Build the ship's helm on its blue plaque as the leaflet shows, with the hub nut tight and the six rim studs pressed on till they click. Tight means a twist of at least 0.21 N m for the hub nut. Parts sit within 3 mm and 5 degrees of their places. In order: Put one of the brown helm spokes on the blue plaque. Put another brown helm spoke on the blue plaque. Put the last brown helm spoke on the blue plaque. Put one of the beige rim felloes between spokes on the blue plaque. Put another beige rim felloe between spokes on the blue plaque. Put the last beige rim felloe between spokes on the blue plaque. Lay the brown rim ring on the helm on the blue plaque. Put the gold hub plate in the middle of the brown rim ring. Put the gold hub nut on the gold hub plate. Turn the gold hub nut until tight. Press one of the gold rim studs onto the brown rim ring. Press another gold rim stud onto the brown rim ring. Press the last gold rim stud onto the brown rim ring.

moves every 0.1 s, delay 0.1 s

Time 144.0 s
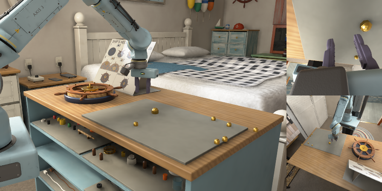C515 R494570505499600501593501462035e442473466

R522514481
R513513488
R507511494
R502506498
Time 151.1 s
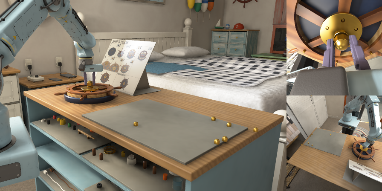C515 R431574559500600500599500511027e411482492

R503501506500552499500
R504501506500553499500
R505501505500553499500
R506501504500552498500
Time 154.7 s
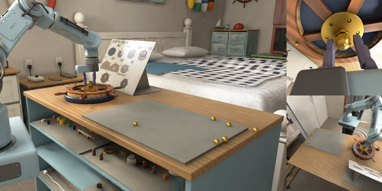C515 R438574562500600500417500445034e390495503

R494500505499445500500
R493500503499446500500
R493500501500446501500e510492495
R493499500500446501500
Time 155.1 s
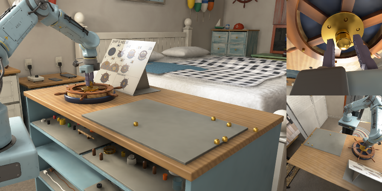C515 R436574564500600500484500401034e396491500

R492500499500445500500
R493501497500447500500
R494500495500445501500
R495499494499446500500
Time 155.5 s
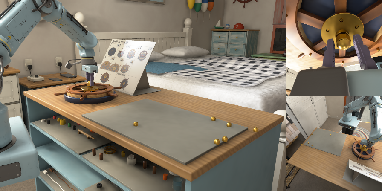C515 R433574563500600500562500421034e401487497

R497500494500445500500
R497500493500447501500
R499500492500447501500
R500499493500445500500
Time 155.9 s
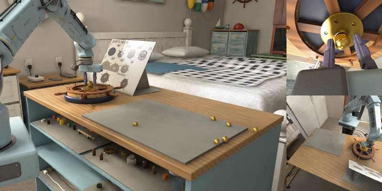C515 R431574560500600500600500492034e408483494

R503500493500445500500
R504500494500446500500e516497493
R505500494500447501500e516498493
R505500495500446501500
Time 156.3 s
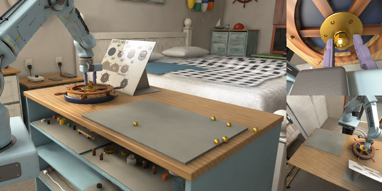C515 R432574557500600500573500569034e416481490

R507500496500446500500
R507500498500446500500
R507500500500450501500
R506500501500458501500
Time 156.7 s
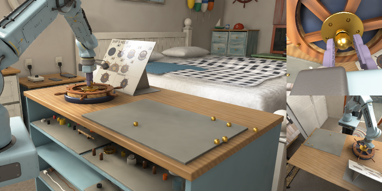C515 R435574556500600500500500600034e424482487

R504500502500467500500
R502500503500476500500
R501500502500488500500
hold
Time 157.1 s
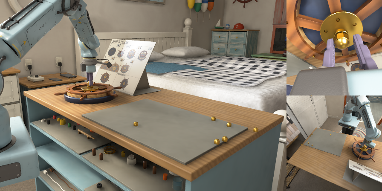C515 R437574556500600500456500590034e429484486

hold
R500500500500500500466
hold
hold
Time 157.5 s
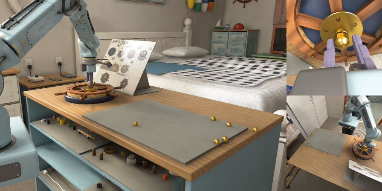C515 R437574556500600500455500589033e429484486

hold
R500500500500502500500
R499500500500509500500
R498500499500518500500
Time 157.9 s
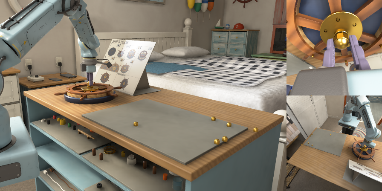C515 R437574556500600500458500591027e429484486

R496500499500529500500
R495500500500539500500
R494500501500547500500
R494500502500551500500
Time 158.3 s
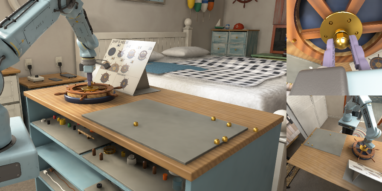C515 R435574556500600500506500600027e426482487

R494501503500553499500
R495501504500555499500
R496501506500555499500e477501508
R497501507500555499500
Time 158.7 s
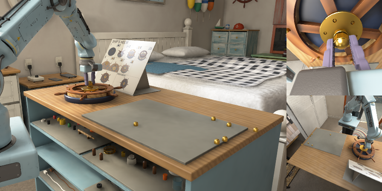C515 R432574557500600500577500564027e418481489

R498501507500554499500
R499501508501554499500
R501501508500555499500
R502501508500554499500
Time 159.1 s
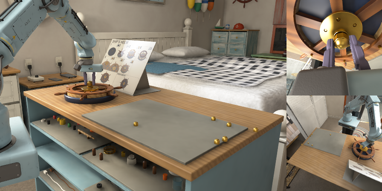C515 R431574559499600500600501497027e410483493

R504501507500554499500
R505501506500554499500
R506501505500553498500
R507501504500554498500
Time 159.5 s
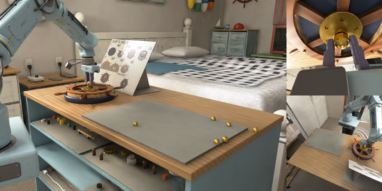C515 R432574562499600500565501424027e403486496

R507501503500554499500e483511508
R508501501500554499500
R508501500500555499500
R507501498500555499500
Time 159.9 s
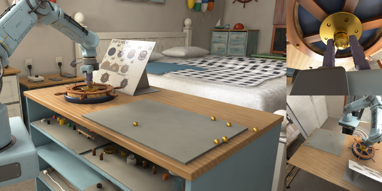C515 R435574563499600500479500402027e397490500

R507501497500555499500
R506501496500554499500
R505501495500555499500
R503501494500554499500
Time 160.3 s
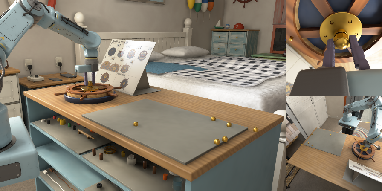C515 R437574562499600500419499441027e391494502

R502500494500549499500
R501500495500543499500
R500500496500533498500e485510504
R500500497500523499500e488509503
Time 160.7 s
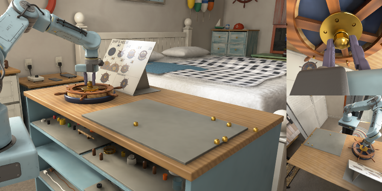C515 R438574559499600500402499517027e385498504

R500500498500513499500
hold
hold
R500500500500500500515
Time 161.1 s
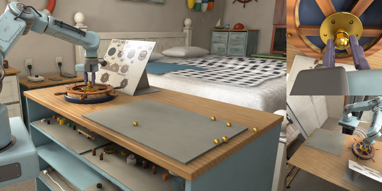C515 R438574559500600500406499533027e382500505

R500500500500500500507
hold
hold
R500500500
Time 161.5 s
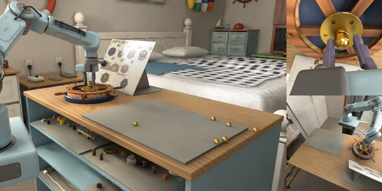C515 R438574558500600500406499533034e382500505

R501500500
R502500500500498500500
R502501500500491500500
R501500502500483500500
R500500504499473500500
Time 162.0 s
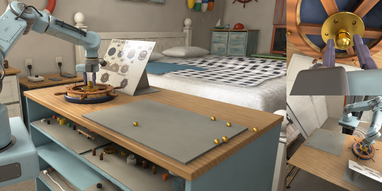C515 R439574559500600500403500524034e383500505

R500500505499464500500
R500500506500456500500
R498500506500452501500
R497500506500450501500
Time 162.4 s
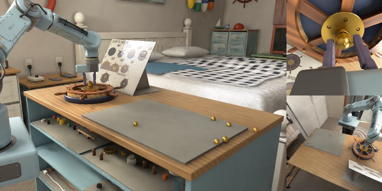C515 R439574561500600500406500467034e388497503

R496500506500450501500
R494500504500450500500
R494500503500450500500
R494499502499449500500
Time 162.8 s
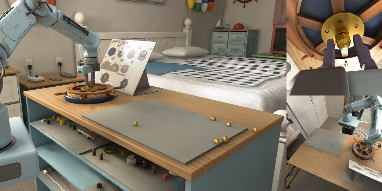C515 R437574563500600500455500411034e394493501

R493500501499449500500
R493500500500449501500
R493500498500449501500e509492495
R494500497500449500500
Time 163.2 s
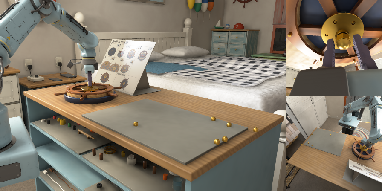C515 R434574563500600500521500402034e400489499

R494500496500449500500
R496500495499449500500
R497500494499450500500
R497500493500450501500
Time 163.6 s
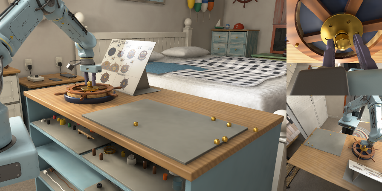C515 R432574562500600500584500446034e404485496

R499499493500450501500
R500499493500449500500
R501500493500449500500
R503500494500449501500
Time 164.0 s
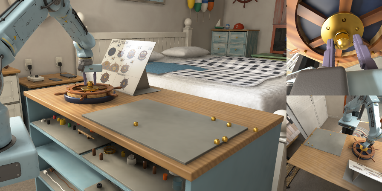C515 R431574558500600500596500529034e411482492

R504500494500449501500
R505500495500450500500
R506499496500450500500
R507500498500450501500e516502495
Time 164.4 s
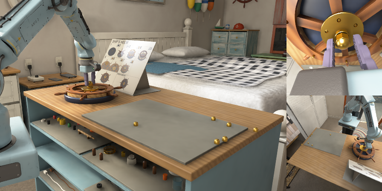C515 R433574556500600500549500587034e420481488

R507501499500449501500
R506500500500454500500
R506500501500459500500
R504500502500468501500
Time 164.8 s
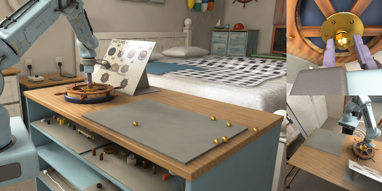C515 R436574556500600500479500598034e426482486

R502500503500478501500
R501500502500489500500
hold
R500500501500500500500
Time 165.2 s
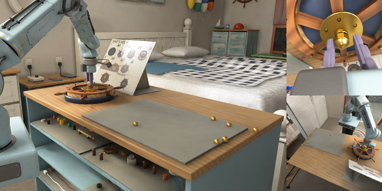C515 R437574556500600500452500588034e430484486

hold
R499500501500500500466
hold
hold
hold
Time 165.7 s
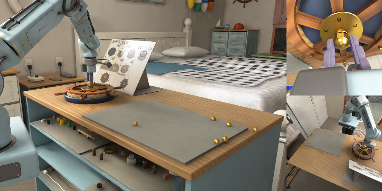C515 R437574556500600500452500588027e430484486

R499500500500502500500
R499500500500509500500
R498500499500517500500
R497500499500527500500
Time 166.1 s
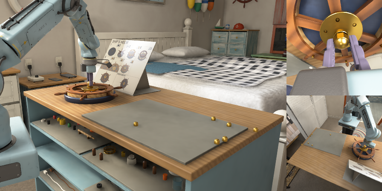C515 R436574556500600500460500592027e429484486

R495500499500536500500
R494501500500543499500
R494501501500548499500
R494501502500551500500
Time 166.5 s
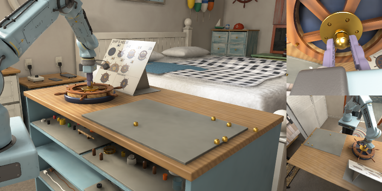C515 R435574556500600500517500599027e425482487

R494501504500551500500
R495501505500551499500
R496501506500551499500
R497501507500551499500
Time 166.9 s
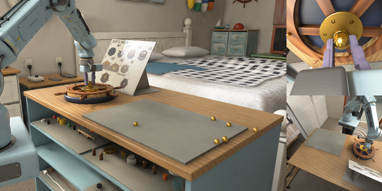C515 R432574557500600500581500558027e417482489

R498501507500551499500e479504509
R499501508501551499500e479505509
R501501508501550499500
R502501507500550499500
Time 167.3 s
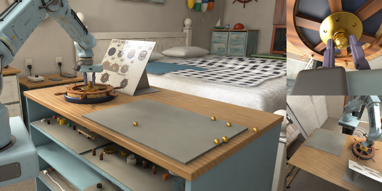C515 R431574560500600500599500484027e409483493

R503501507500550499500
R505501506500551499500
R506501505500550499500
R506501504500551499500
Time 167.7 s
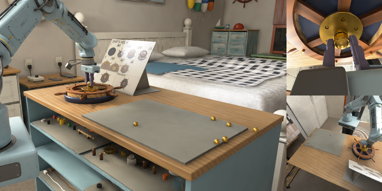C515 R433574562499600500560500420027e403486496

R507501503500551499500
R507501502500551499500
R507501500500551499500
R507501499500550499500e484511507
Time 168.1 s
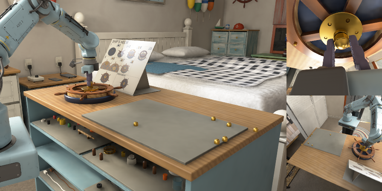C515 R435574563499600500487500401027e398490499

R507501498500550499500
R506501497500552499500
R505501495500552499500
R504501495500551499500
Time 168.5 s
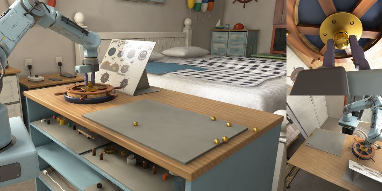C515 R437574562499600500421500439027e392494502

R503501494500549499500
R502501494500547499500
R501501495500541499500
R500501496500531499500
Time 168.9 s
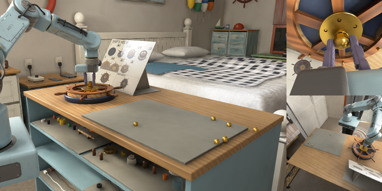C515 R438574559499600500400499506027e386497504

R500501497500522499500
R500501498499511499500
R500501499499504499500
hold
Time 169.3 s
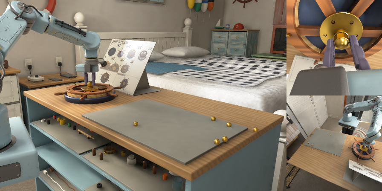C515 R438574559499600500406499533027e383499504

hold
R500501500500499499515
R500501500500499499507
hold
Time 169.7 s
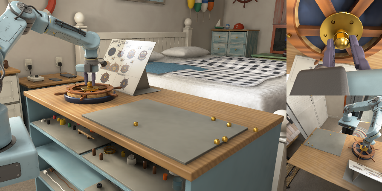C515 R438575558500600500406499533030e383500504

hold
hold
R501500500
R502500499500498500500
R502500500500491500500
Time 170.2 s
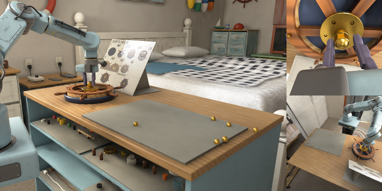C515 R438575558500600500405500533034e382500505

R501499502500482500500
R501500505500471500500
R500500506499462501500
R499500506499454501500
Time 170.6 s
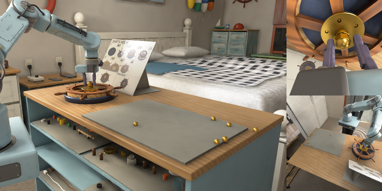C515 R439575560500600500400500499034e385498504

R498500506500449500500e513492497
R496500506500445501500e513493497
R495500506500445501500
R495500505500446500500
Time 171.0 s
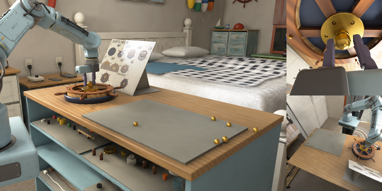C515 R438575562500600500430500429034e391494502

R493500503500446500500
R493500501499446500500
R493500500499445501500
R493499499500447501500
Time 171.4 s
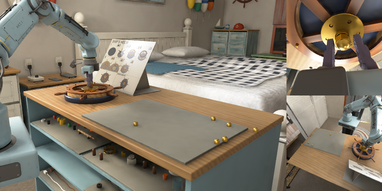C515 R435575563500600500504500400034e397491500

R493500497500446500500
R494500495500446500500
R495500495499446501500
R497499494499446500500
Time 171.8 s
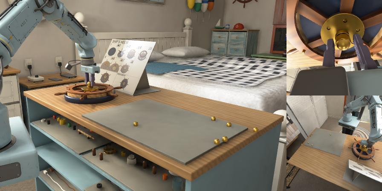C515 R432575562500600500577500436034e403486496

R497500493500447500500
R498500492500447501500e513492492
R501500492500446501500
R502500493500446501500
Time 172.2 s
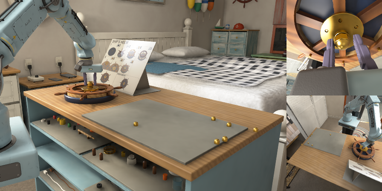C515 R431574559500600500599500512034e410483493

R504500494500446500500
R505500494500446500500
R505500495500446501500
R507499497500446501500
